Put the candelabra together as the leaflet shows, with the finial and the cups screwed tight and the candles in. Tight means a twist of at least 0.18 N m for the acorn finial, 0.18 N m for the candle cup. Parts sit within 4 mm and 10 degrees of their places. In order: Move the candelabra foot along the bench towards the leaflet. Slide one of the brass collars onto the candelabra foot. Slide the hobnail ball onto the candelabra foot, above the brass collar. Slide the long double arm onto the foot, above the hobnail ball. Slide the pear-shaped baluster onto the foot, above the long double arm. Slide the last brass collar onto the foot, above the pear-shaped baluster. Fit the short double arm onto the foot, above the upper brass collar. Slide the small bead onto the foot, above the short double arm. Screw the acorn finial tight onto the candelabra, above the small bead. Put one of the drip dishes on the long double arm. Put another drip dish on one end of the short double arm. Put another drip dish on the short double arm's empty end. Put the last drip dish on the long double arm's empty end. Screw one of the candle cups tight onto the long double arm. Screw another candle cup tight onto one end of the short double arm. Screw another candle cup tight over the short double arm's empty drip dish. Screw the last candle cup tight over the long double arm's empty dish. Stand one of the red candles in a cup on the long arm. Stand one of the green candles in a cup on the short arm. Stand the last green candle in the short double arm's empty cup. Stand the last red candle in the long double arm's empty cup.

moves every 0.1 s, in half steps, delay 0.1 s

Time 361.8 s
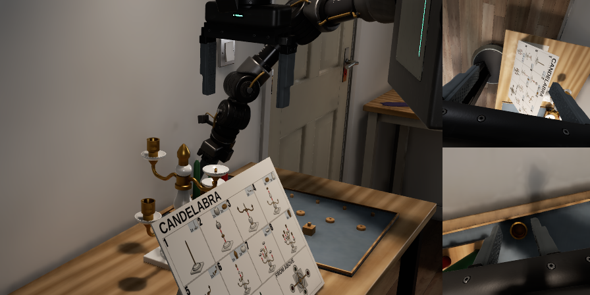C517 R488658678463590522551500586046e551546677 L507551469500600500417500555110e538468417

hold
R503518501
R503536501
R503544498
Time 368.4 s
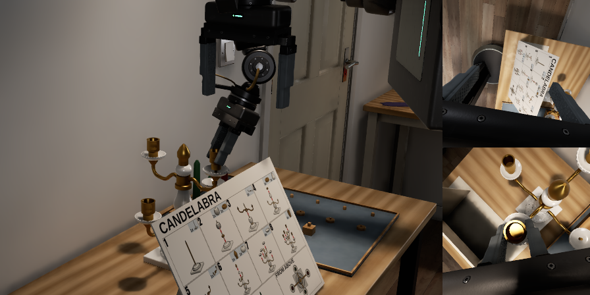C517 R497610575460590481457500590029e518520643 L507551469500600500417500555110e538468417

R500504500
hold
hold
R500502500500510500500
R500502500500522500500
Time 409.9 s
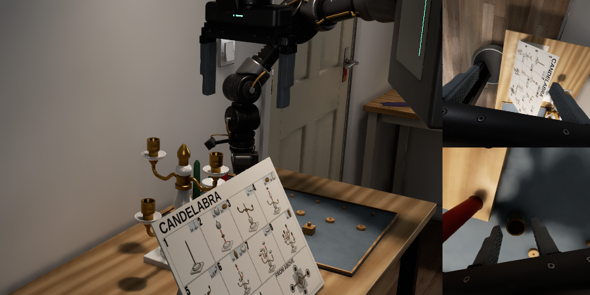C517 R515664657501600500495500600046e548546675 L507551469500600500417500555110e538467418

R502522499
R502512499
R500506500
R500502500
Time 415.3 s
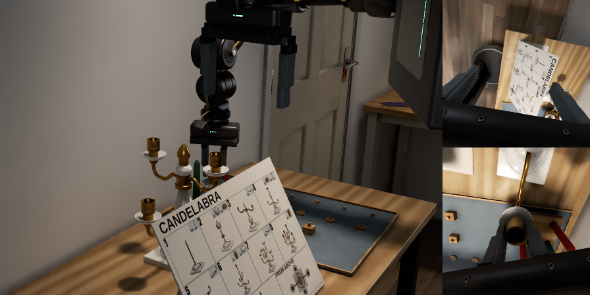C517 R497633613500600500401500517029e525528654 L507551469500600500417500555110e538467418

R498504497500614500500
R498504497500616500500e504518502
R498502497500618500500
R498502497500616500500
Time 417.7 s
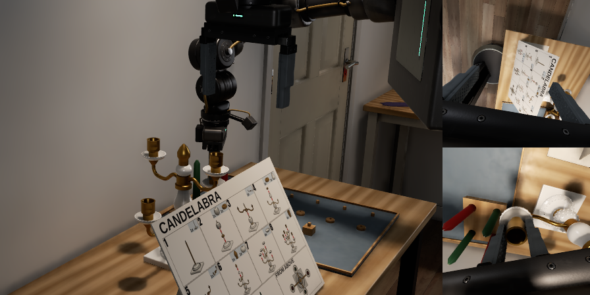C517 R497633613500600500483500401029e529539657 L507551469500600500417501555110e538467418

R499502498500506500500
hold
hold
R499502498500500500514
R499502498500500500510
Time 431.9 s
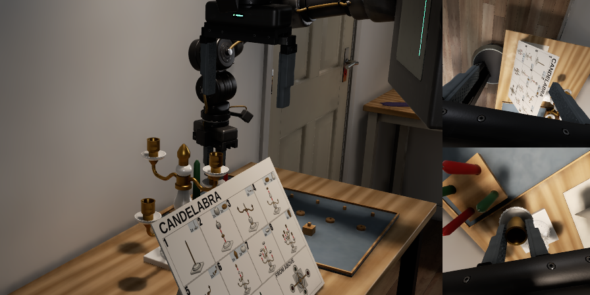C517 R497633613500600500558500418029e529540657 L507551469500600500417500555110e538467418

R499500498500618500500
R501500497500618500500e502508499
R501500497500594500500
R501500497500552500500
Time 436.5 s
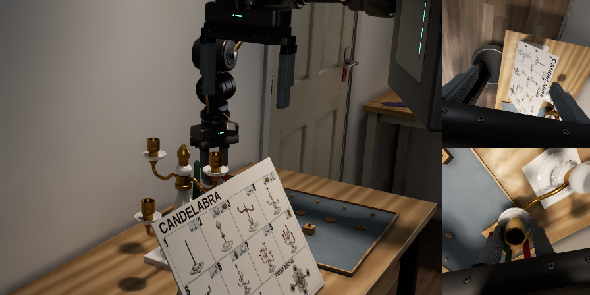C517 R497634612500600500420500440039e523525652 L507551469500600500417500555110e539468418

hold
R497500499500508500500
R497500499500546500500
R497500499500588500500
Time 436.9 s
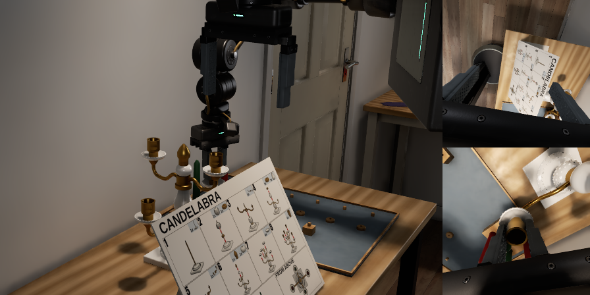C517 R497634613500600500419500441029e523525652 L507551469500600500417500555110e539468418

R499500498498614501500
R499500498498618501500
R499500498500620500500
R499500498500618500500
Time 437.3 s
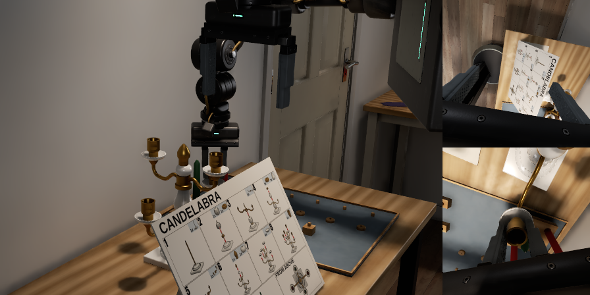C517 R497634612500600500400500505029e524529654 L507551469500600500417501555110e539468418

R500500500500618500500e506514506
R500500500500616500500
R500500500500618500500
R500500500500618500500
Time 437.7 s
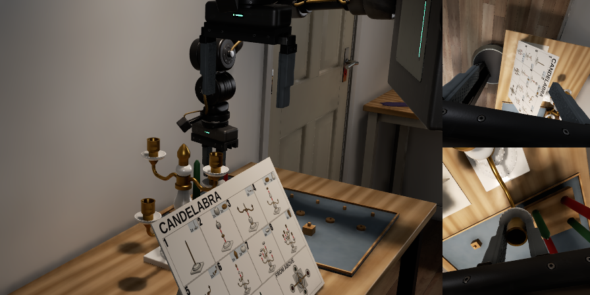C517 R497634613500600500435500576029e526533655 L507551469500600500417500555110e538467418

R501500497500618500500
R501500497500616500500
R501500497500618500500
R501500497500618500500e507516503
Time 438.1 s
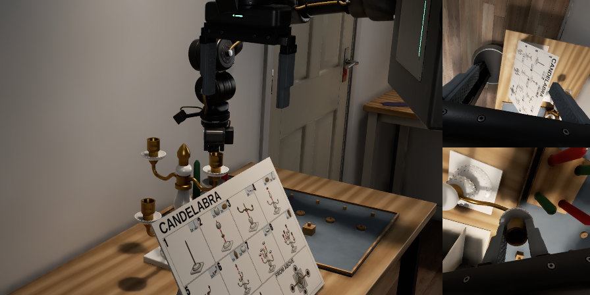C517 R496634613500600500510500600029e528537657 L507551469500600500417501555110e538467418

R501498497500618500500
R501498497500618500500e500502500
R501498497500616500500e496496498
R499500496500618500500
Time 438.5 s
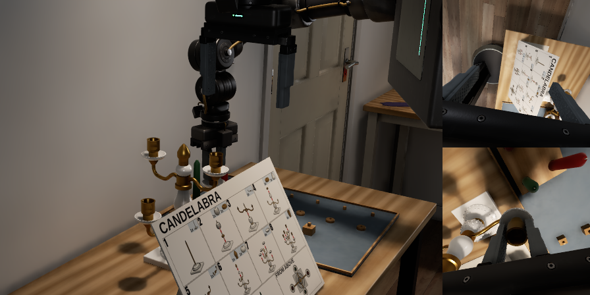C517 R497634613500600500579500561029e529540657 L507551469500600500417501555110e538467418

R499500496500618500500e497500495
R499500496500618500500
R499500496500618500500e499500498
R498500497500618500500e499500498
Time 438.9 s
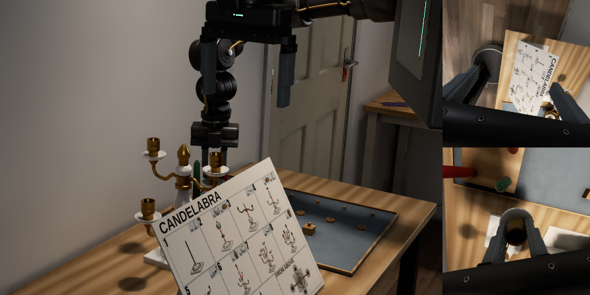C517 R497634613500600500599500485029e529540657 L507551469500600500417500555110e538467418

R498500497500616500500e495492496
R498500497500616500500
R498500497500616500500e499502498
R498500497500618500500e499500498
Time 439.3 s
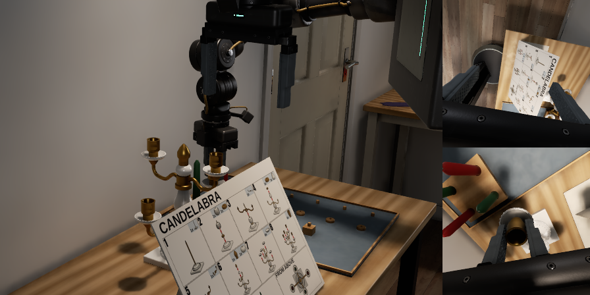C517 R497634613500600500557500418029e529540657 L507551469500600500417500555110e538467418

R498500497500618500500
R496500498500612500500
R496500498500572500500
R496500498500532500500
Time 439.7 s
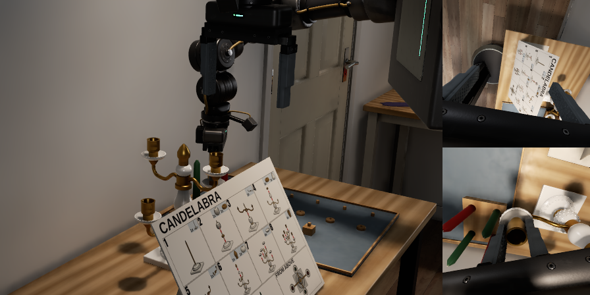C517 R497634613500600500481500402029e529541657 L507551469500600500417500555110e538467418

hold
hold
R496500498500498500514
R496500498500498500510
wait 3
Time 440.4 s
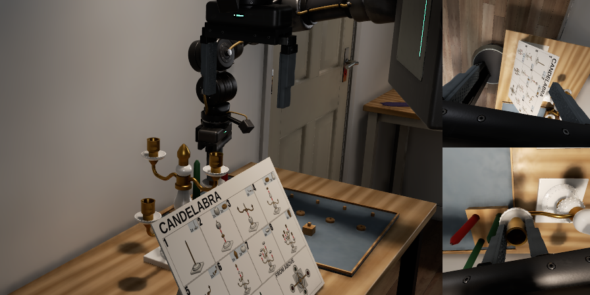C517 R497634613500600500467500405029e530542657 L507551469500600500417500555110e538467418

R497500499
R500500500500492500500
R501500502500456500500e493484497
R502498499500414500500
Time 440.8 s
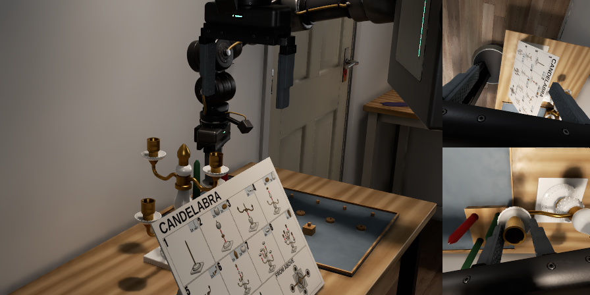C517 R496634612500600500469500405039e529542657 L507551469500600500417501555110e538467417

R502498499500390500500
R502500499500386500500
R500500500500384500500
R500500500500382500500e491478494
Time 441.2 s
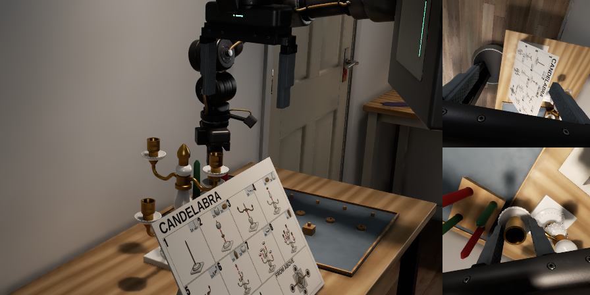C517 R497634612500600500534500406039e528539657 L507551469500600500417500555110e538467418

R500500500500384500500
R500500500500384500500
R500500500500384500500
R501498502500384500500e490476492
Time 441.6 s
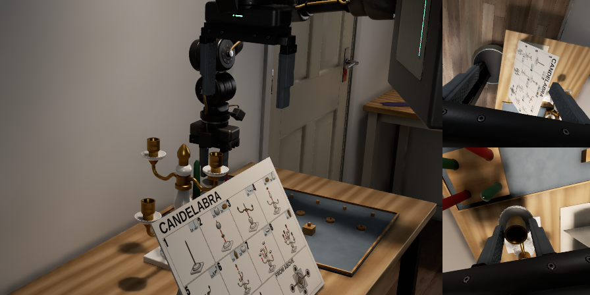C517 R496634612500600500592500460039e527535656 L507551469500600500417501555110e538467418

R500498500500384500500
R500498500500384500500
R500500500500384500500
R500500500500384500500
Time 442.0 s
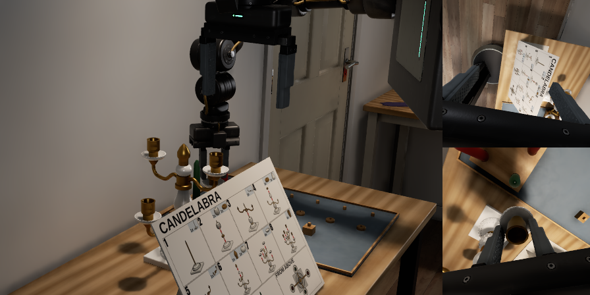C517 R497634612500600500593500538039e525531655 L507551469500600500417500555110e538468418

R501500502500384500500e489478488
R500500500500384500500
R500498500500384500500e499488498
R502500499500384500500
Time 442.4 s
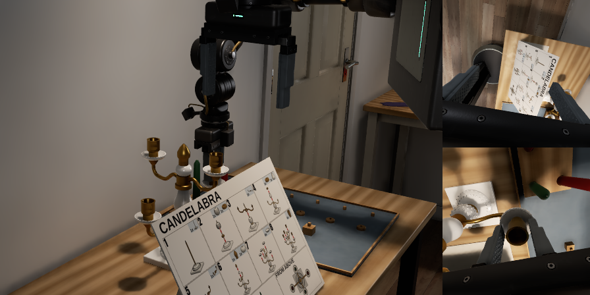C517 R496634613500600500537500593039e523527652 L507551469500600500417500555110e538468418

R501500502500384500500e501504502
R500500500498386501500
R503500501498384501500e503498505
R500498500500384500500e501504502
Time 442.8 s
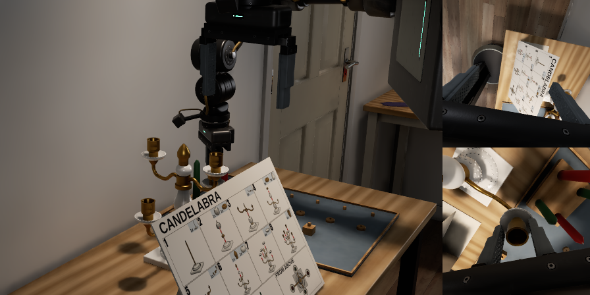C517 R497634612500600500460500592039e523527653 L507551469500600500417500555110e538468418

R500500500500384500500
R500500500500384500500e500504500
R500498500500384500500
R500500500500392500500
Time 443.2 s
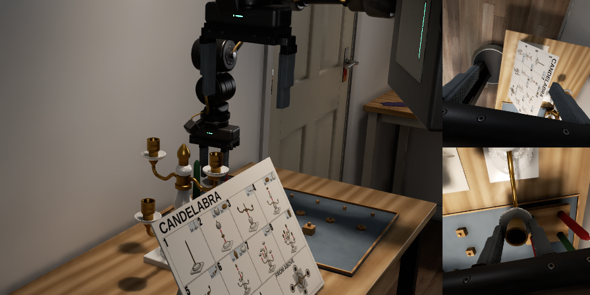C517 R497634612500600500406500534039e523527653 L507551469500600500417500555110e539468418

R498500501500428500500
hold
hold
R502500499500500500479
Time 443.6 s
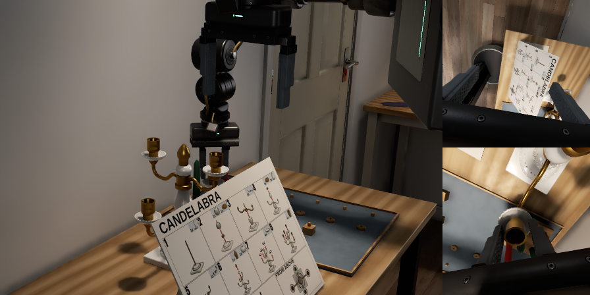C517 R496634612500600500401500483039e523525652 L507551469500600500417500555110e538468418

hold
hold
hold
R498500501
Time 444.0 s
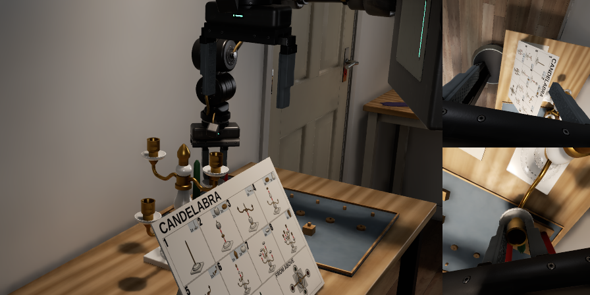C517 R497634612500600500401500483028e523525652 L507551469500600500417500555110e538468418

hold
R498500501500508500500
R498500501500544500500
R498500501500584500500
R498500501500608500500
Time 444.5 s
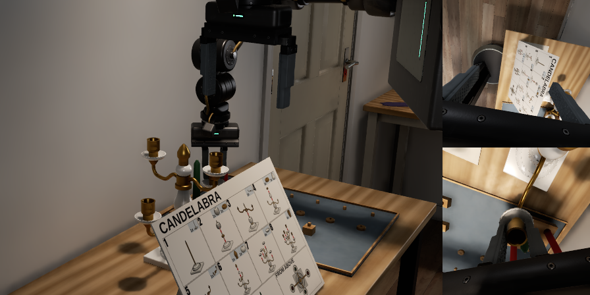C517 R497634612500600500400500502028e523526652 L507551469500600500417500555110e538468418

R500500500500612500500
R500500500500612500500
R500498500500614500500
R500498500500612500500
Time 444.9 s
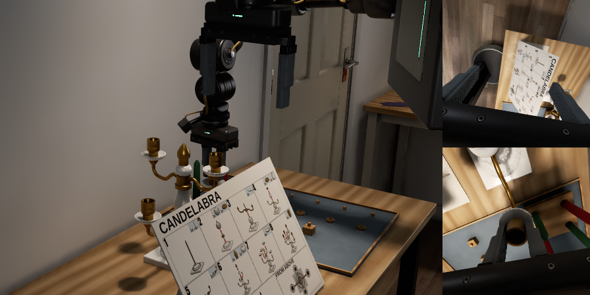C517 R496634612500600500429500571028e525530654 L507551469500600500417500555110e538468418

R502500499500614500500e506514506
R502498499500614500500
R502498499500612500500
R502500499500610500500
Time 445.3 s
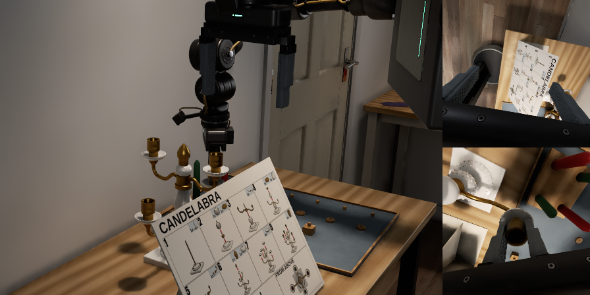C517 R496634613500600500500500600028e526534656 L507551469500600500417501555110e538467418

R502500499500612500500
R503498498500612500500
R503498498500614500500
R502498496500612500500e503510501
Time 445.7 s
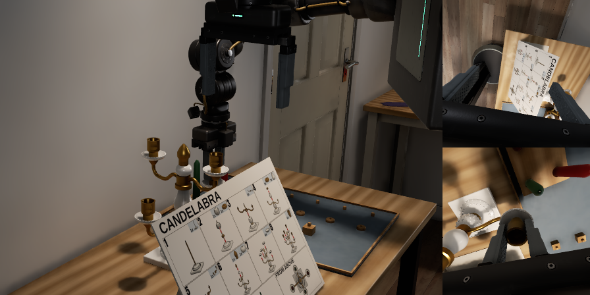C517 R496634613500600500570500571028e528538657 L507551469500600500417501555110e538467418

R502498496500604500500
R501498494500570500500
hold
hold
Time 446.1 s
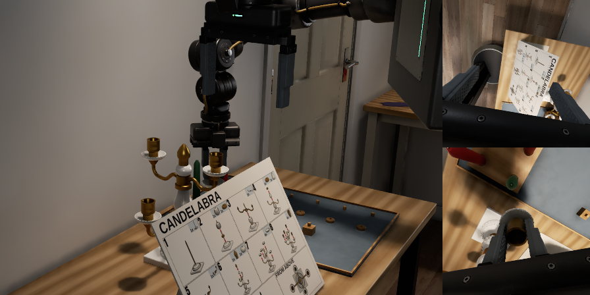C517 R497634613500600500598500520028e529540658 L507551469500600500417501555110e538467418

hold
R501498494500538500500e495492496
R501498494500578500500
R499498496500600500500e498500497
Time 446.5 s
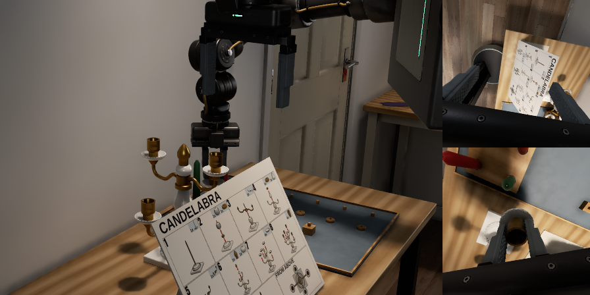C517 R497634613500600500600500504028e529540658 L507551469500600499417501555110e538467418

R499498496500602500500
R499498496500602500500e495492496
R499498496500604500500
R497498495500606500500
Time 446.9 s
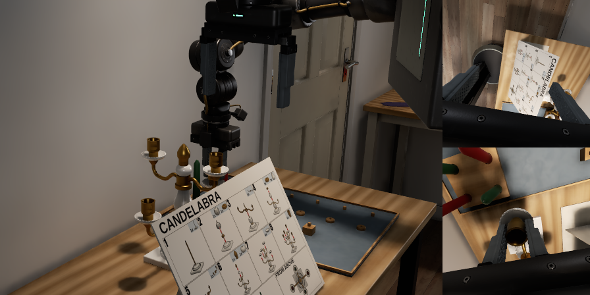C517 R497634613500600500580500440028e529540658 L507551469500600499417501555110e538467418

R498498497500600500500e495494496
R502498499500566500500
hold
hold
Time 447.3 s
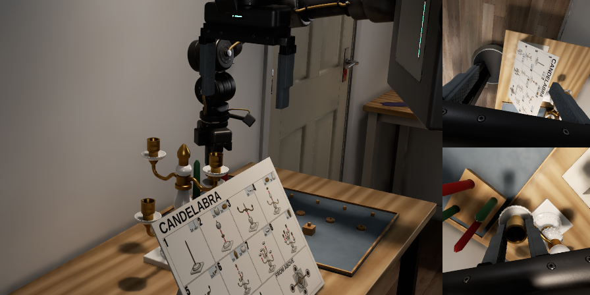C517 R496634613500600500537501407028e528539657 L507551469500600500417501555110e538468418

R503498498499502498500
hold
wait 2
R503498498500544500500
R503498498500582500500
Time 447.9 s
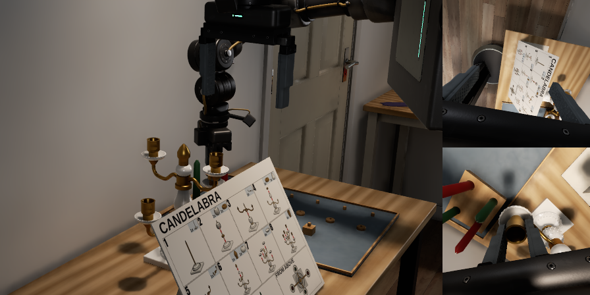C517 R496634613500600500535500406028e528539657 L507551469500600500417501555110e538468418

R503498501500572500500
R502500499498536501500e501498502
hold
hold
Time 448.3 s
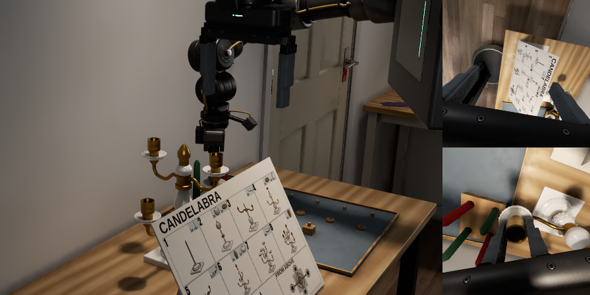C517 R497634613500600500497500400029e529541657 L507551469500600500417500555110e538467418

hold
R500500500500528500500
R502500499500550500500
R502500499500542500500
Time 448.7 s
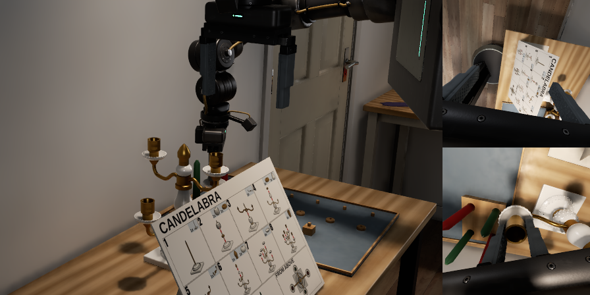C517 R497634613500600500486500401029e529541657 L507551469500600500417501555110e538467418

hold
hold
R501500497500502500500
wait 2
R501500497500502500514
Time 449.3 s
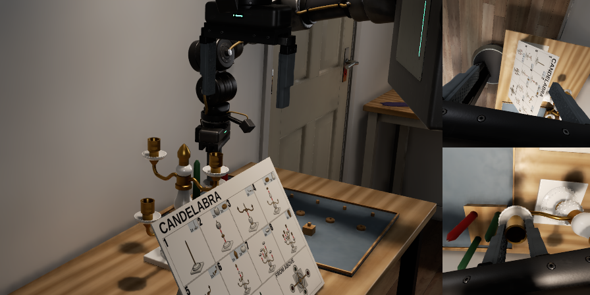C517 R497634613500600500474500403028e529542658 L507551469500600500417500555110e538467418

R501500497500502500513
hold
hold
R501498502500478500500
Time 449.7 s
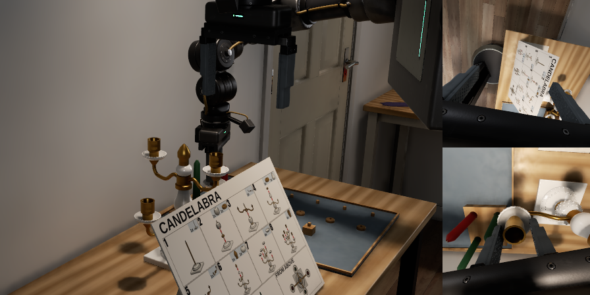C517 R497634612500600500473500404041e529542657 L507551469500600500417500555110e538467418

R501494502500440500500
R508484502500430500500e495472503
R520470501500458500500e499462510
R530466506500486500500e507464517
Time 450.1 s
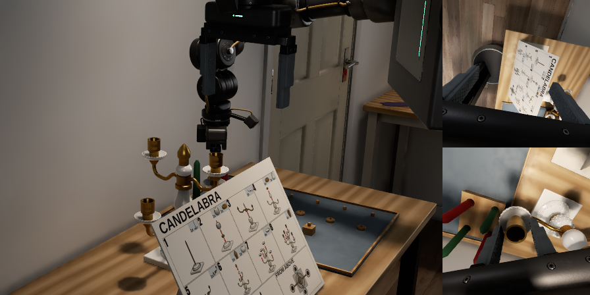C517 R498632612500600500507500400041e529540658 L507551469500600500417501555110e538467418

R532476515500496500500e513474523
R533492543500494500500
R538506578499490498500
R529514608499486498504
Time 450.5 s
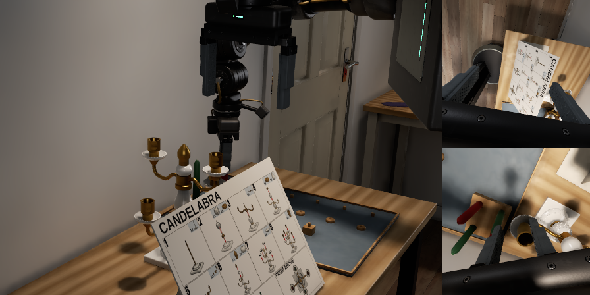C517 R504628618499600500512500401041e532534663 L507551469500600500417500555110e538468418

R510520620500482500500
R495520611500484500500
R484520580500488500497
R482516545
